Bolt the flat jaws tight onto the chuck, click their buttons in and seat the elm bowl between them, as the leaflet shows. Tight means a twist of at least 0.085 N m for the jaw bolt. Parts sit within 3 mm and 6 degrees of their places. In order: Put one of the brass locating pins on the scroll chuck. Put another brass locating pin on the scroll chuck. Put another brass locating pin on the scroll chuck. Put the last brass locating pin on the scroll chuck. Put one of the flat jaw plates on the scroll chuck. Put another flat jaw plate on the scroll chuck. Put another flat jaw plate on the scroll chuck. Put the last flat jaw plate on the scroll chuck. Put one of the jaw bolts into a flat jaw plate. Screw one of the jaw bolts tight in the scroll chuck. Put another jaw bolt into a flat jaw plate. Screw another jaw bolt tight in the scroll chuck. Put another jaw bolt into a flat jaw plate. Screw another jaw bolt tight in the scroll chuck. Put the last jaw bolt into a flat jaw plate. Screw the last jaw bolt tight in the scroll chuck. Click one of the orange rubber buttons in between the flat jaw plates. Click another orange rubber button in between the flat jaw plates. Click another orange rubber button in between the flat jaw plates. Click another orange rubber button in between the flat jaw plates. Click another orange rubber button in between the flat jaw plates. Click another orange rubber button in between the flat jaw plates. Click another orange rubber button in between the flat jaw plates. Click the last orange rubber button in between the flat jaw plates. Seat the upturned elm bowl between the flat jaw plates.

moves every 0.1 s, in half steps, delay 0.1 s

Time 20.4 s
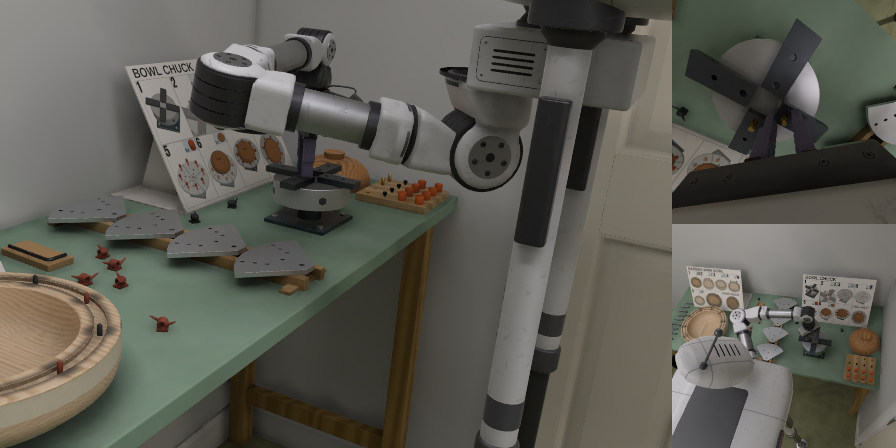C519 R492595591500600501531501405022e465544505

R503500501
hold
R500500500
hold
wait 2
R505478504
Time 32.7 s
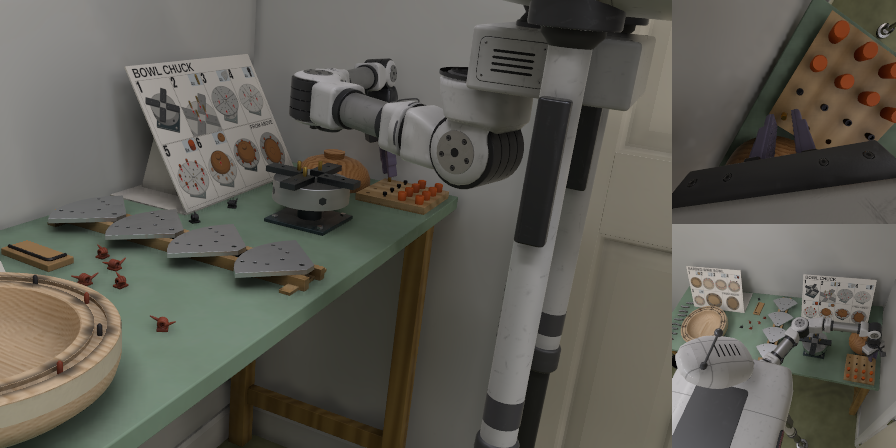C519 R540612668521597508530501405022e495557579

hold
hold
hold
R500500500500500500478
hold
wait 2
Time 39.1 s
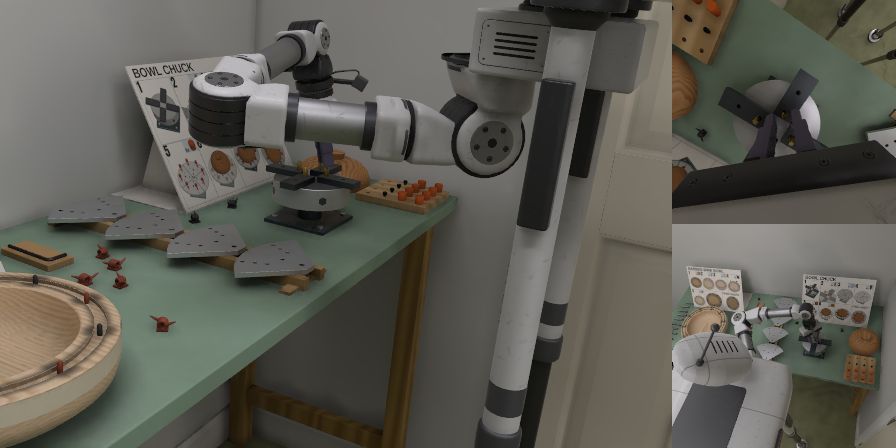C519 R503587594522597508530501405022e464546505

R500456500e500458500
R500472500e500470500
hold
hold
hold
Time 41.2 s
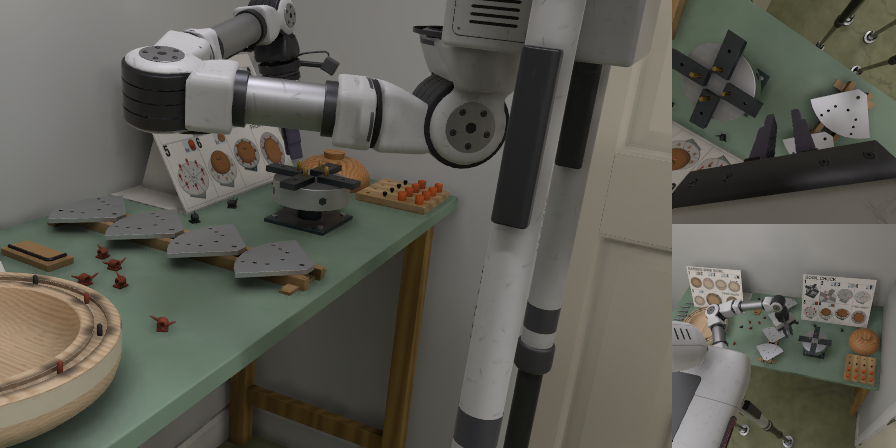C519 R487579560522597508531501405022e447540469

B499525500
B500519500
B500512500
hold
hold
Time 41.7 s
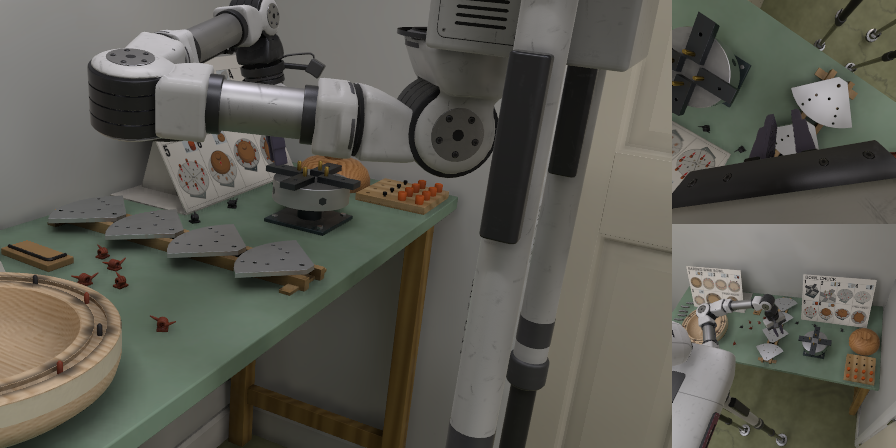C519 R482579550522597508531501405022e443540461

hold
hold
hold
R509504500499496489540
R519506501497490477540
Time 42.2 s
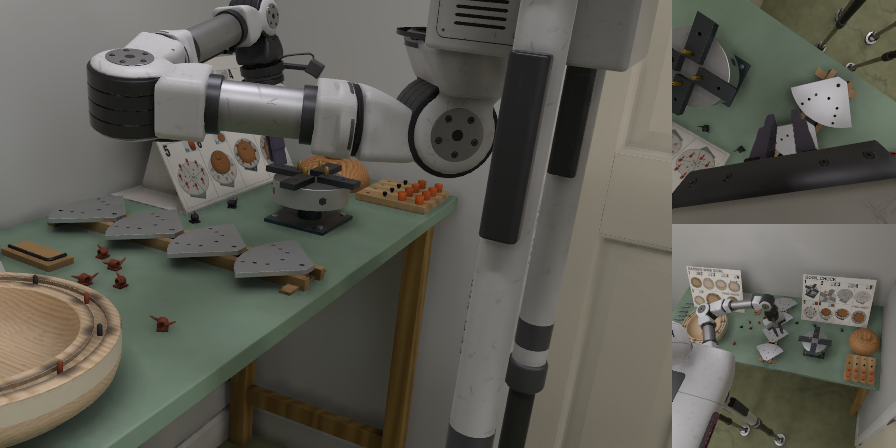C519 R482579551522597508531501405022e443541461

R529508503494482464540
R533504507492476455540
R533498514491468446540
R523490522491460441538
R511484528491454441500
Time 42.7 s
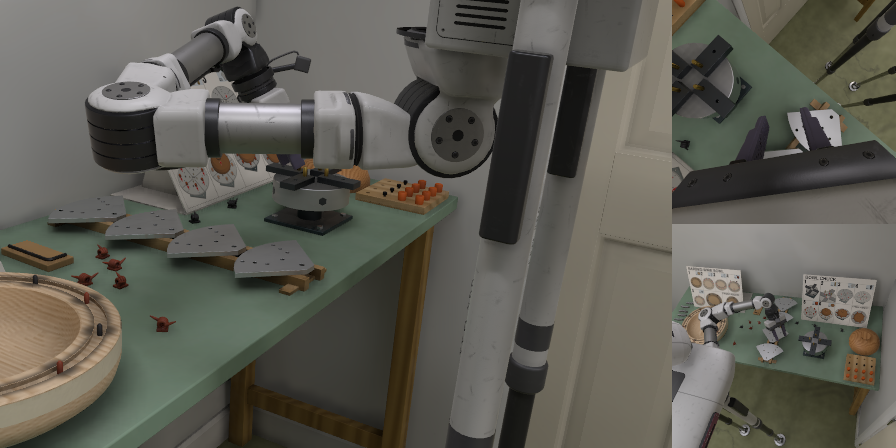C519 R489579553555583511547481414058e444554459

R498480535492450443500
R480478543493448445500
R462478548491444446500
R442480549490440448500
R424484550491436450500
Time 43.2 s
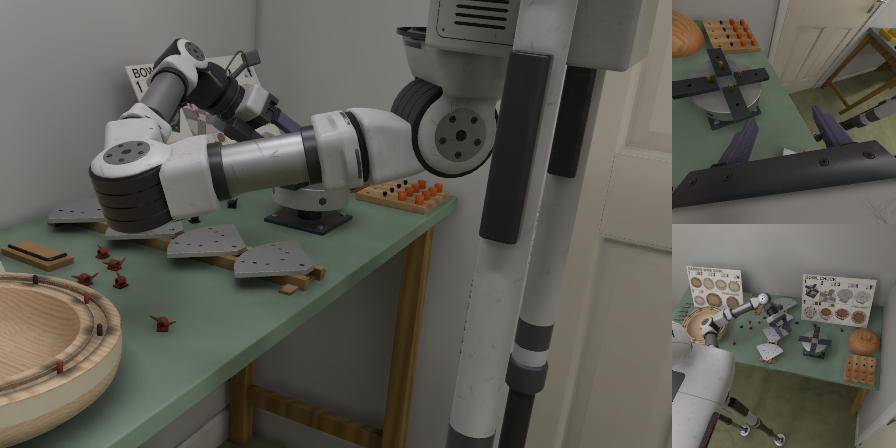C519 R485574563578550538563447443075e448568453

R403490548491434453500
R386498541489432454500
R368508532487430455500
R354516519488428457500
R339528505487426459500
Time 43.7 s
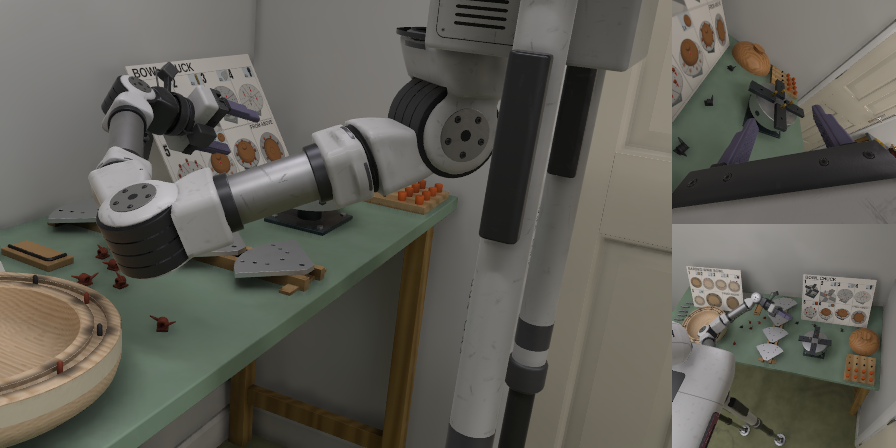C519 R456573573558526577555418486075e453576444

R329538490485424460500
R322550468484424461500
R319558450482424462500
R328562433484428466500
R346564424486434469500e501452456
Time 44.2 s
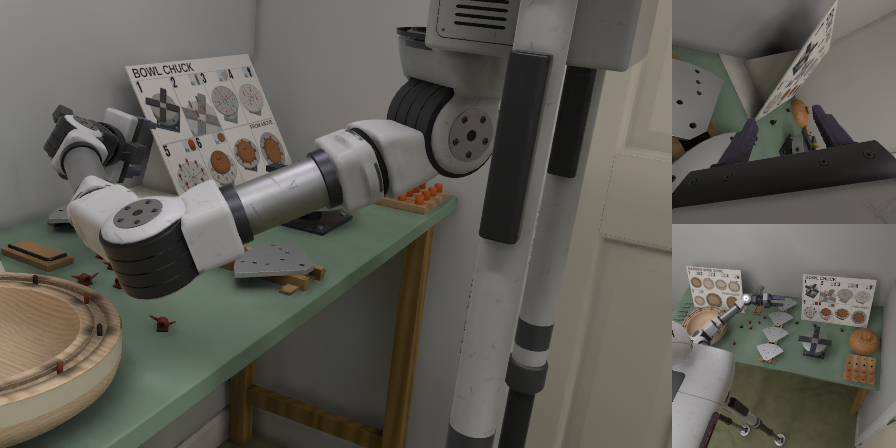C519 R412585566508525596518404523075e456573432

R380556428488446477500e499450464
R413544444489460483500e498458476
R454532470494478492500e498482492
R482522492
R499514503
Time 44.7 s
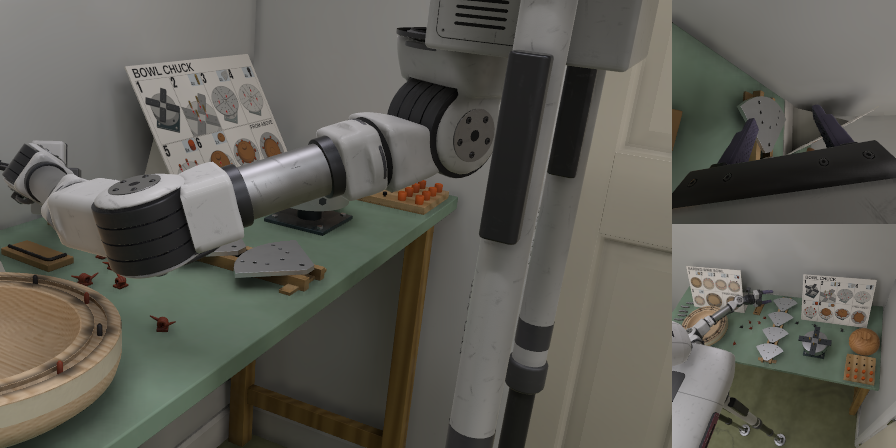C519 R388597552479533592492406532075e456567428

R500510504
hold
hold
hold
hold
hold
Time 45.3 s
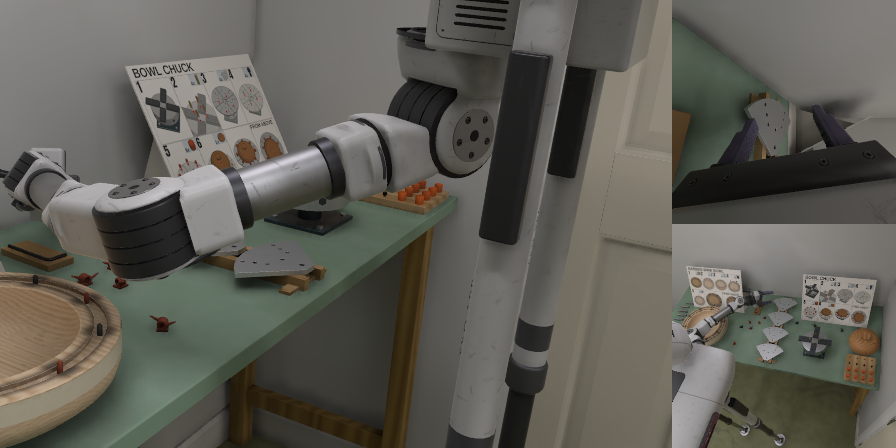C519 R388598553479533592492406532075e456568428

R501500502
hold
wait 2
R496516505
R494530510
R492540515
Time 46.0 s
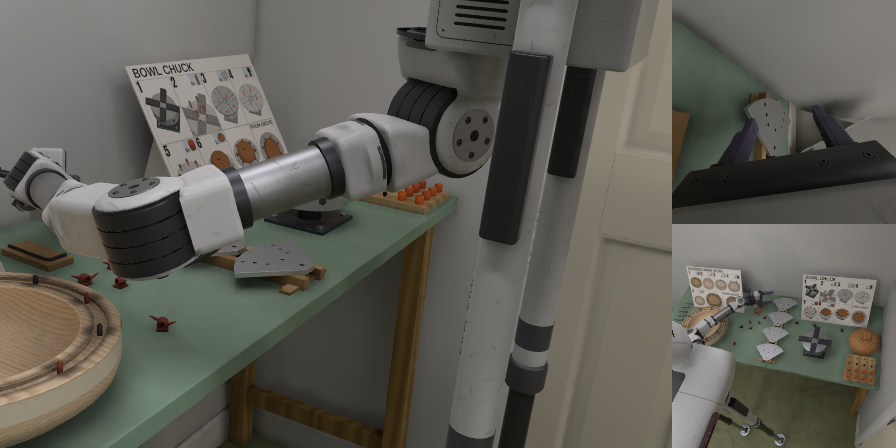C519 R388600554479533592493406532075e456570430

R493538517499498498500
R493528520
R493516524
R494506526
R495502525
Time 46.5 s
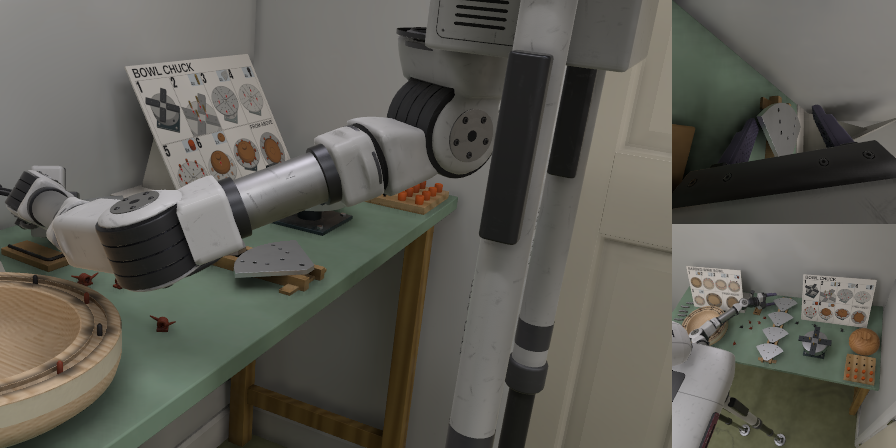C519 R386607559478534592492406533075e454573436

R495500516
hold
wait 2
R500500500500500500460
R500498500500500500460
R500498500500500500460
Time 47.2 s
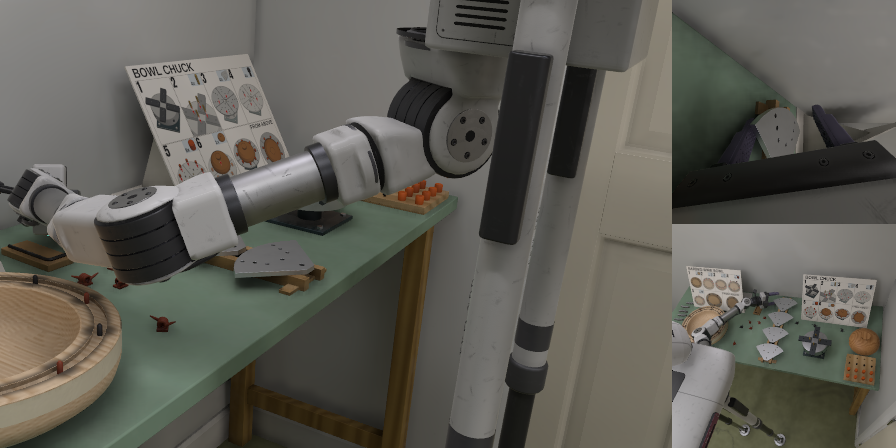C519 R385607562478534592492406533075e454573438

hold
hold
R500500500502500499460
R500500500502500499460
R500500500500500500467
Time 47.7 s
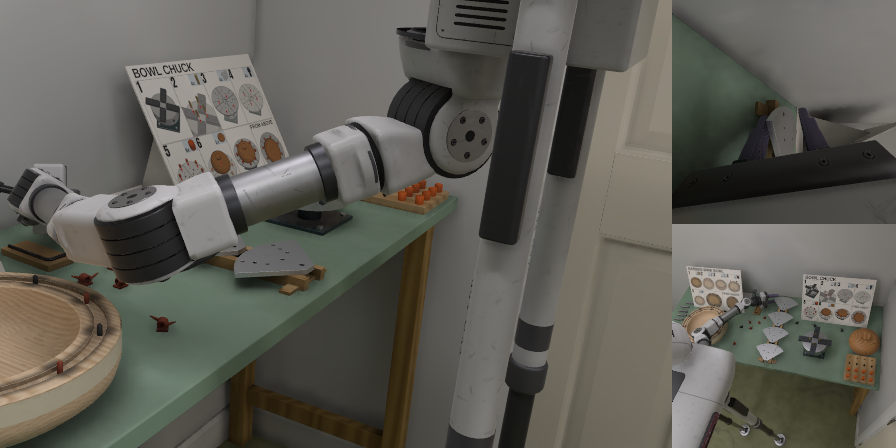C519 R385607562478533592491406532025e454574438

hold
hold
hold
R502502499
R502500499
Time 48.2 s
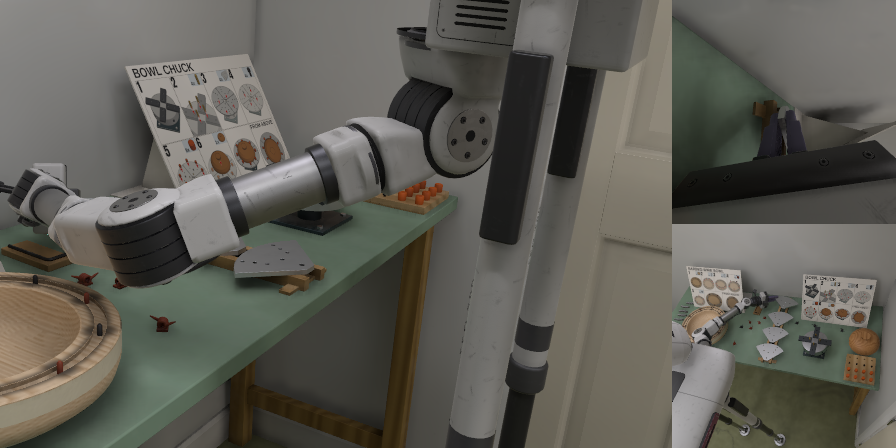C519 R385606562478532592492405531008e454574438

R499498498
R499498498
R499496498
R500496500
R500494500
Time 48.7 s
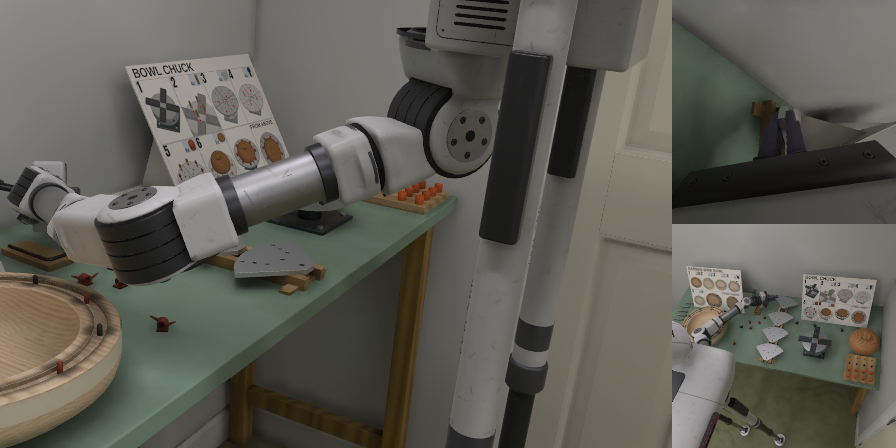C519 R385606562478533592492406532008e453572438

R500492500
R500492500
R502492499
hold
hold
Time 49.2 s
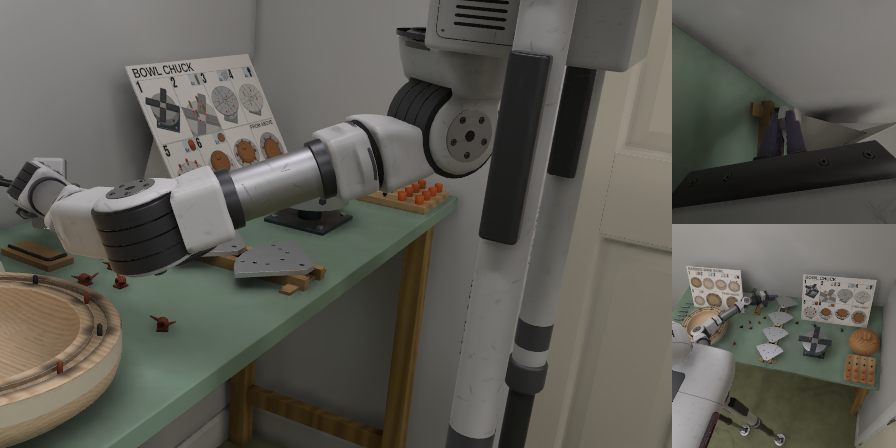C519 R385604562478534591492406533008e453571437

hold
R504478498
R515460494
R545452483504500500500
R580460475507500501500
R601464480512500501500
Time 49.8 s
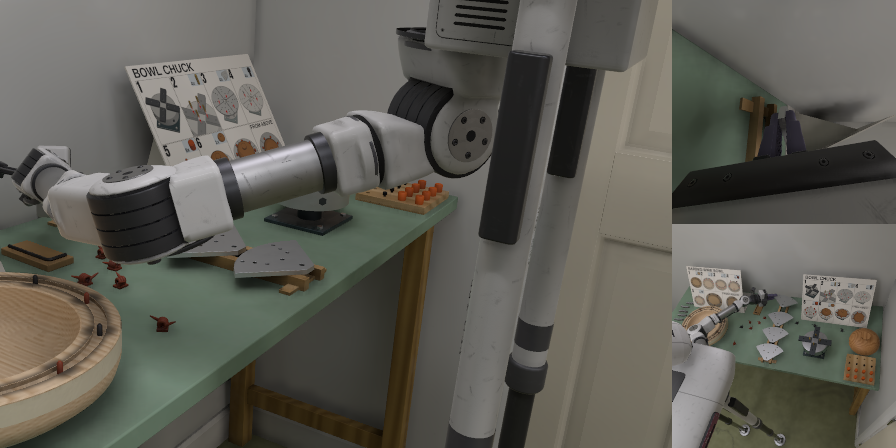C519 R391598559478533592492405532008e454563429

R608464494513500502500
R610464511515500503500
R610462523515500503500
R607464531514500501500
R607462538513502502500
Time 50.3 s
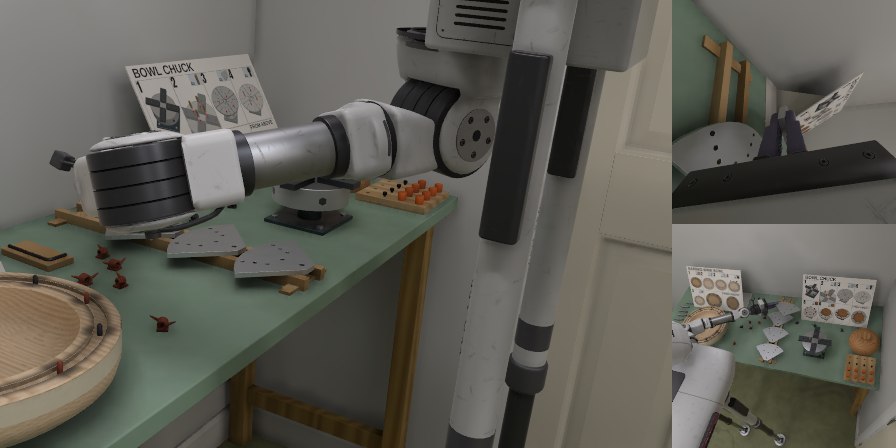C519 R419589560476521595494402521008e455547423

R604462542515502503500
R603462544515500503500
R601464548515500503500
R601464553514500501500
R594462561514500501500e473496580
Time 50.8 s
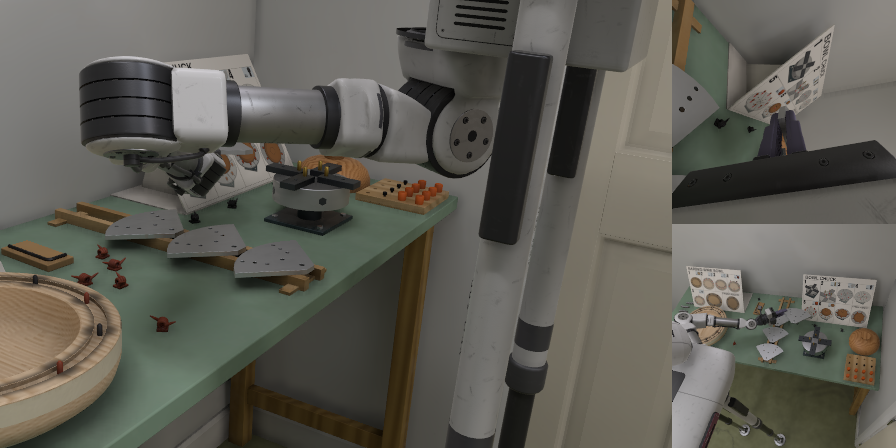C519 R445580571475510596497400509008e449537435

R589462568515500503500e471502590
R576468577514500504500e474512600
R561478581510500502500e482518605
R543494568506500499500
R529506546504502500500
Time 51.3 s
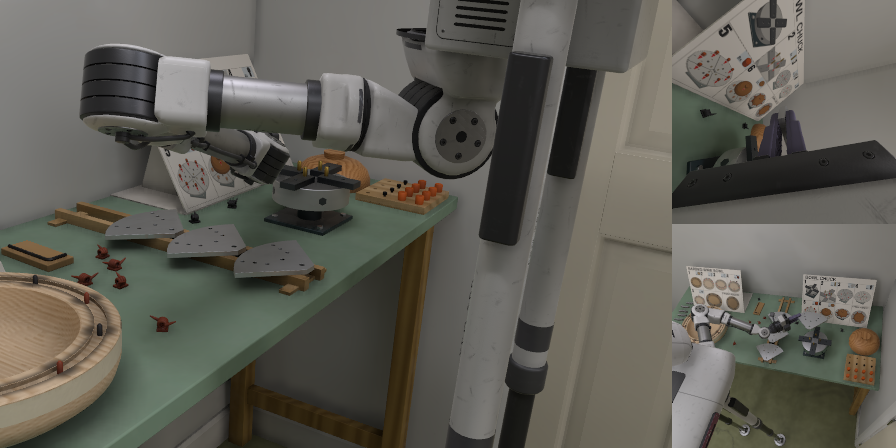C519 R464573590474500597500400500008e444539460

R514508522
R504502507
R500500500
hold
R499502498
R497514499502498499500
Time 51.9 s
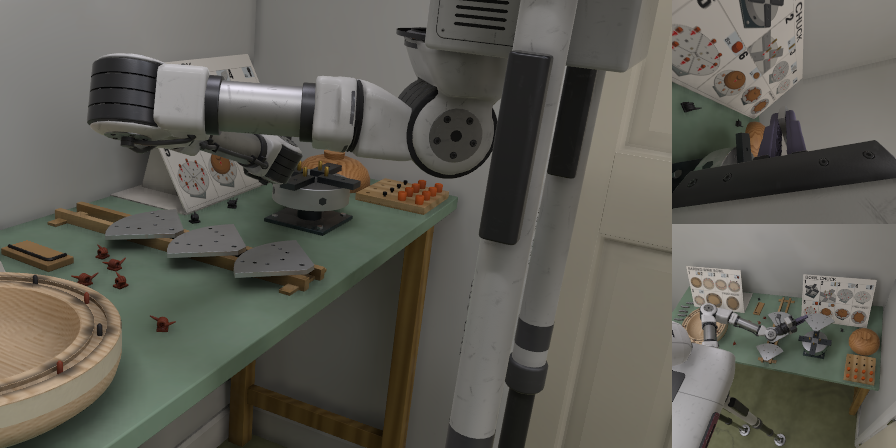C519 R466574594475499597500400499008e443542463

R497530499
R497546499e500534504
R495552498e503538505
R495550498e502538499
R497542499499498498500e503536501
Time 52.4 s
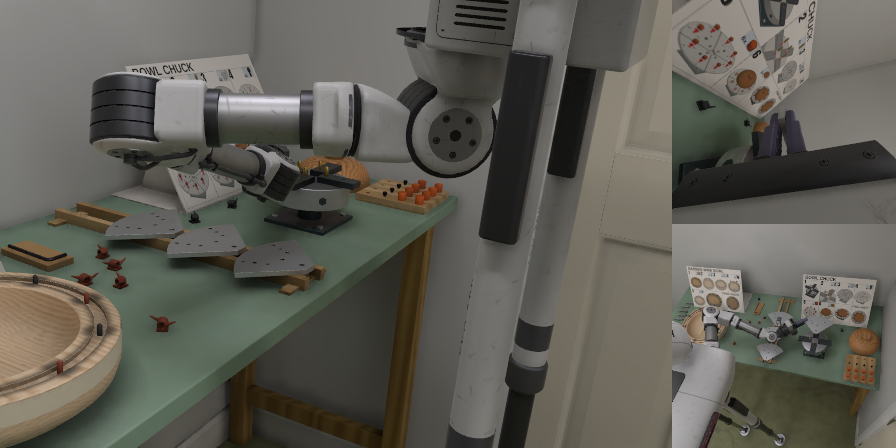C519 R465584594474499596500400499008e444550464

R499528498
R500514500
R500508500
R500508500
R500508500
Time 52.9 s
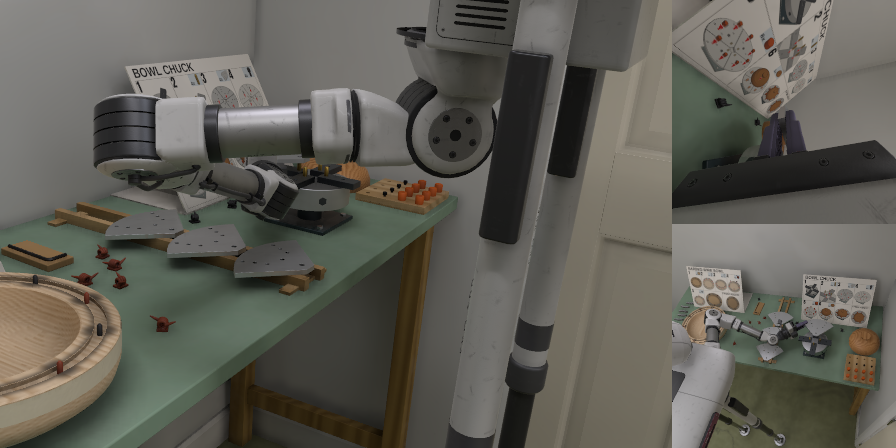C519 R465590594473500596499400500008e444554464

R500506500502500499500
hold
hold
hold
R500504500
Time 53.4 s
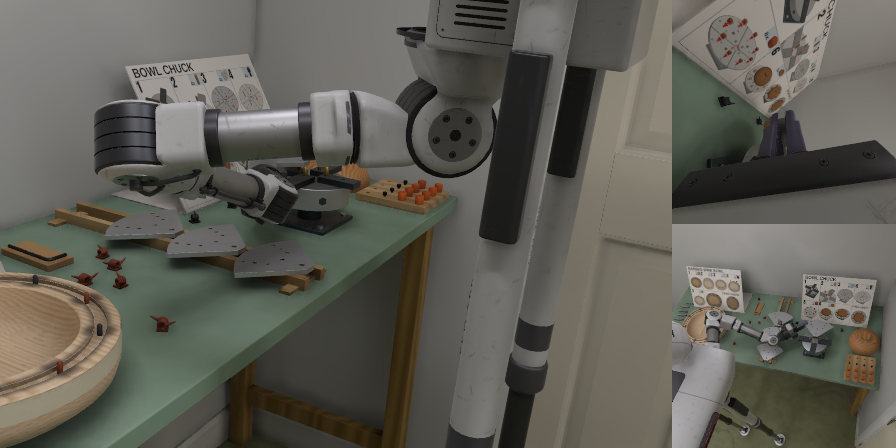C519 R465591594473500596499400499008e444555464

R500512500
R500516500
R500516500
hold
hold
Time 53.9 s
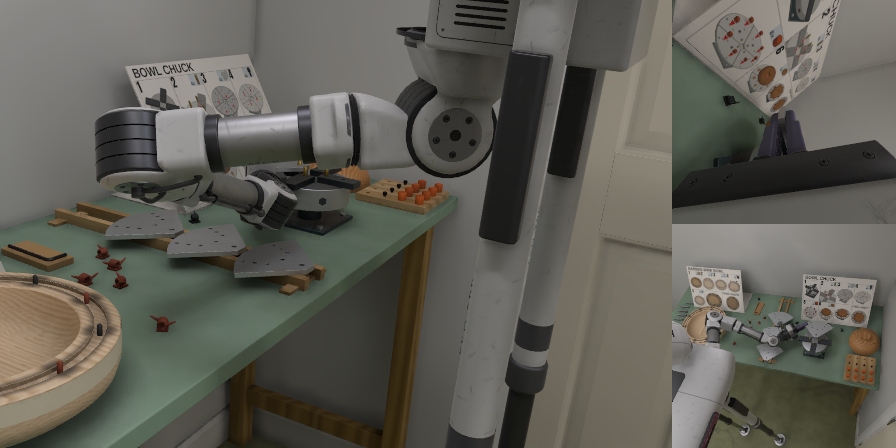C519 R465594594473499596499400499008e445558464

R500502500
hold
R500504500498500501540
R500504500498500501540
R500504500498500501540
R500500500500500500540
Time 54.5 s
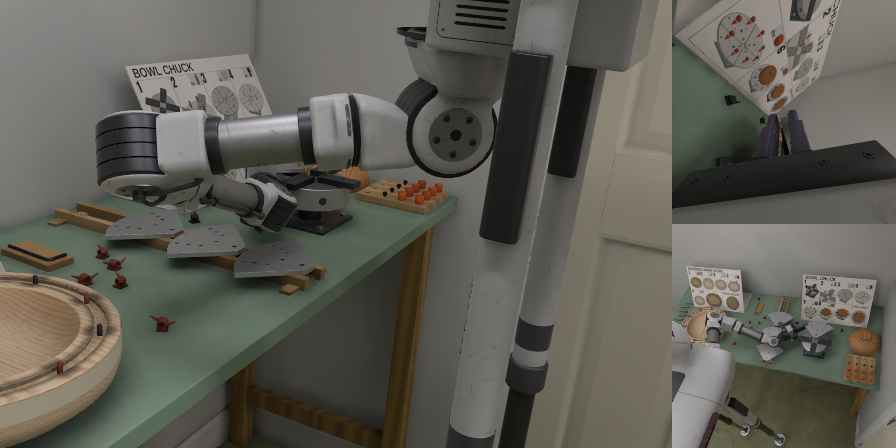C519 R465595594473499596499400499029e445558464

R500498500500500500540
R500500500500500500532
hold
R500500500
hold
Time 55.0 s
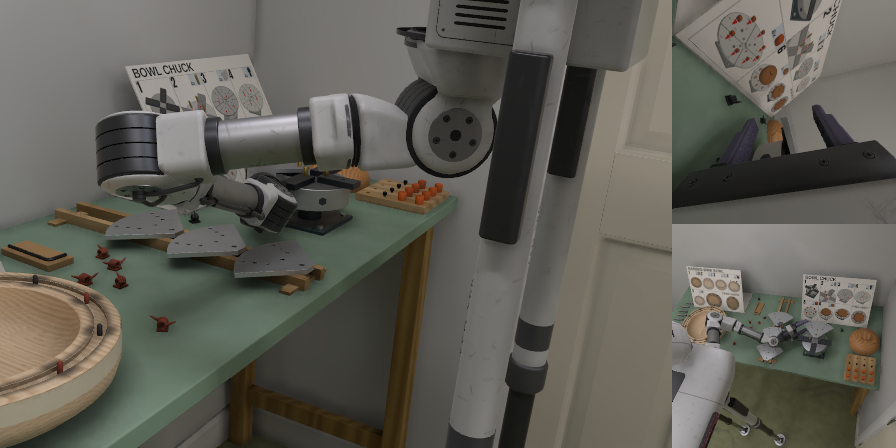C519 R465595594474499596499400499075e445558464

hold
R503494480
R506486460e499480469
R491468450493502499500
R472454452485504497500
R456458460471510493500
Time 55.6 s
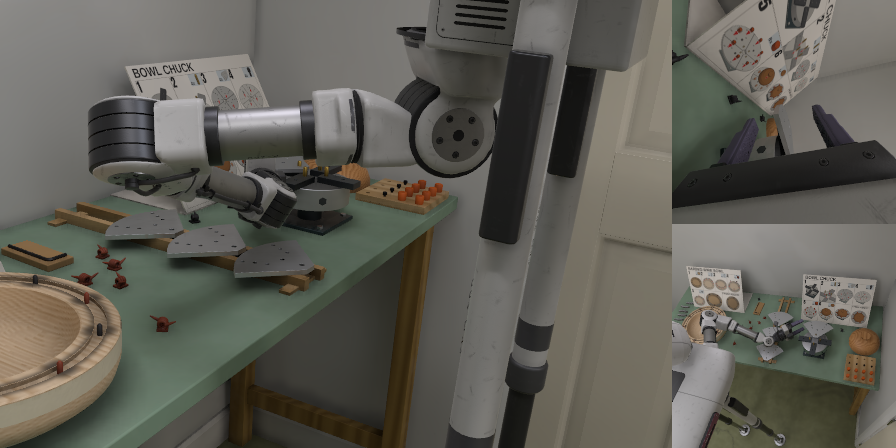C519 R463589585474504597498400504075e444547455

R451474463461514491500
R446484450460516492500
R443492428460516494500
R443494410468514495500
R446494404476514497500
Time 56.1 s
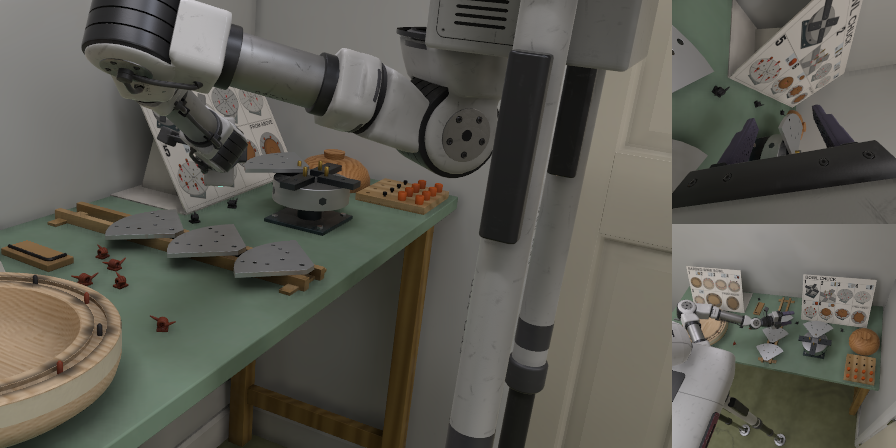C519 R450585570488537592494407536075e452517439

R450496402484514500500
R453494400491514500500
R459496397498514501500
R466500398504514500500e559612386
R483514400509516500500e571636391
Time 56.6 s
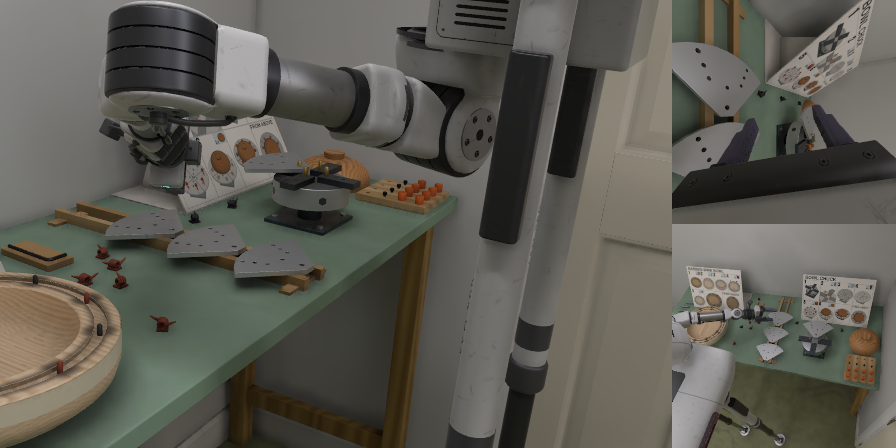C519 R439584544499543590499410543075e465530409

R500530402513514500500e580642412
R515548415513512500500
R523558429511510499500
R519560451506506499500
R510548472
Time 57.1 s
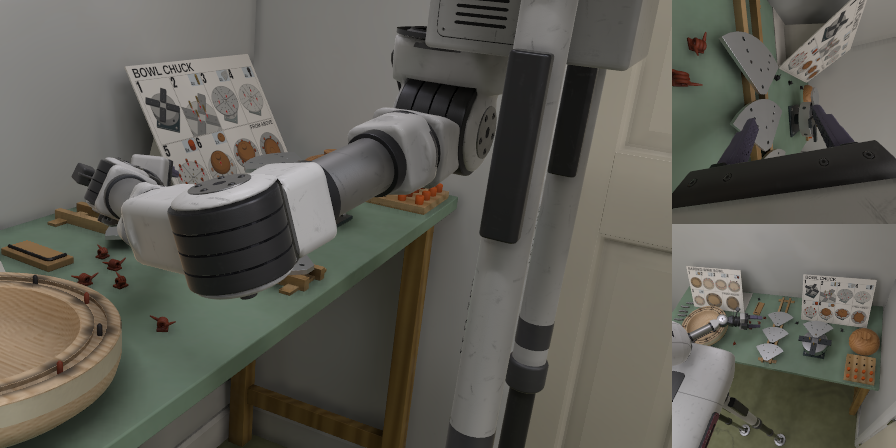C519 R442595524507534594502406534075e484559393

R504528491
hold
R500502500
hold
R500502500
R500514504
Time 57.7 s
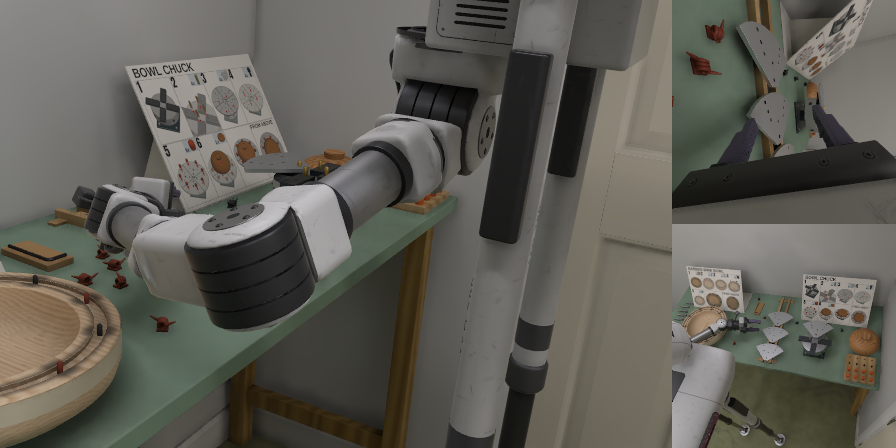C519 R442599523508534594502406534075e485561393

R501528511
R502538517
R504538520
R503528523
R503516526
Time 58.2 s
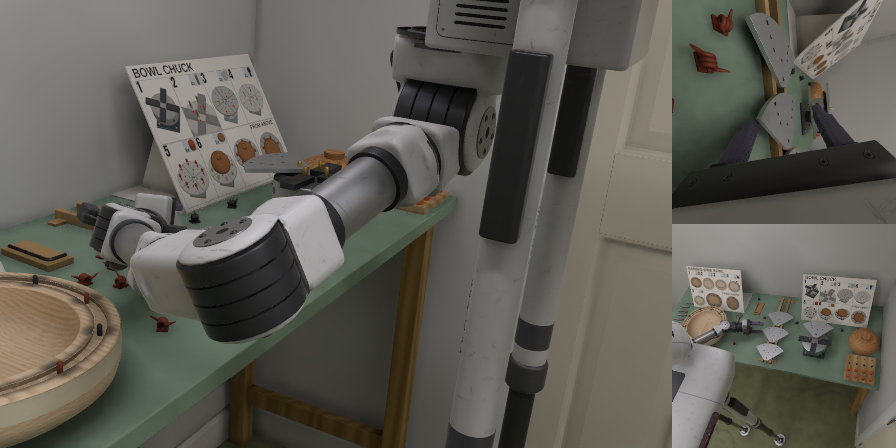C519 R443607527508534594502406534075e483566396

R501506527
R503502526
hold
R501500506
hold
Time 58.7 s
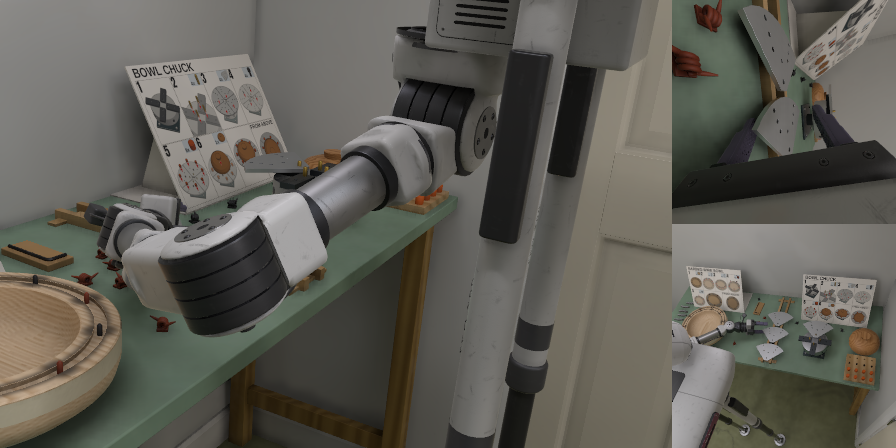C519 R443607532508534594502406534075e479566399

hold
R500500500502500499460
R500498500502500499460
R500498500500500500460
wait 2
R500500500500500500460
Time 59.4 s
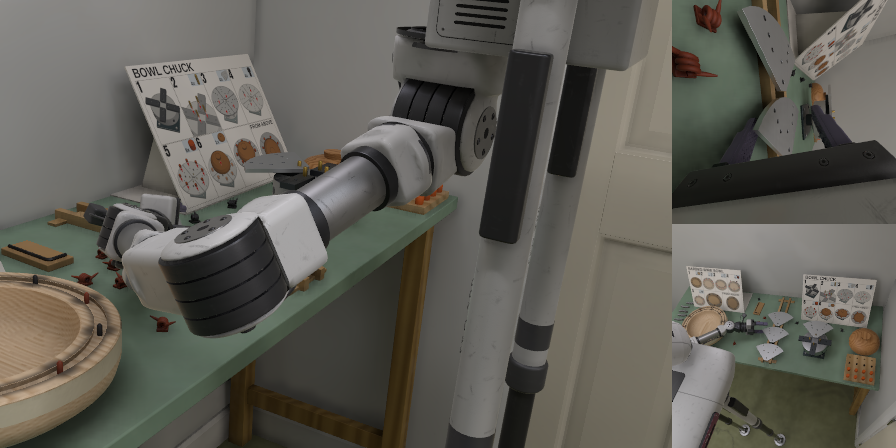C519 R443607532508534594502406534057e479566399

R500500500500500500460
R500500500500500500464
hold
hold
hold
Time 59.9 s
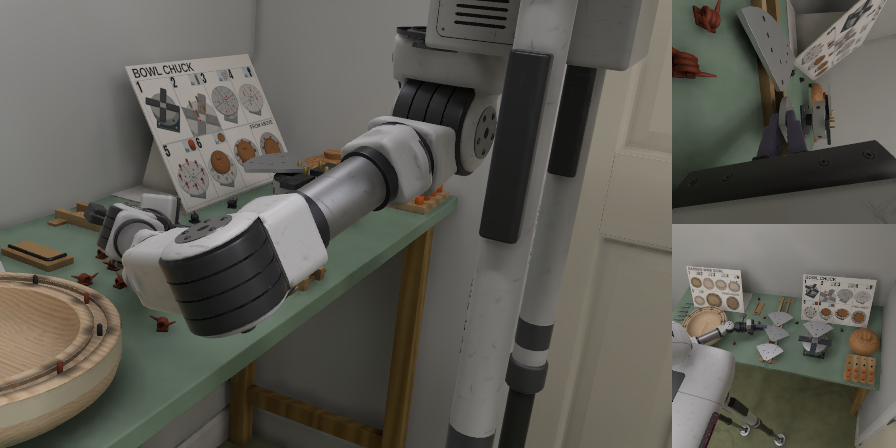C519 R443607532508533594502406533009e480567399

R500500500
R500498500
R499496498
R499498498
R499496498
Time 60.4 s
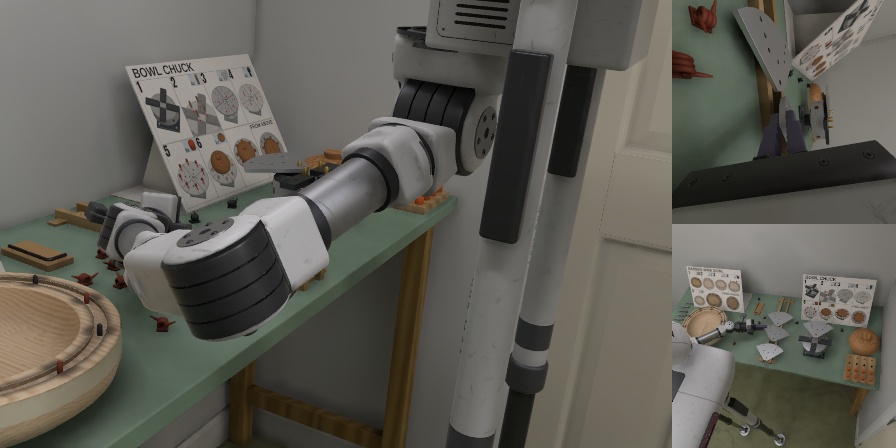C519 R443606532508532594502405532008e480567399

R499496498
R499496498
R499496498
R499494498
hold
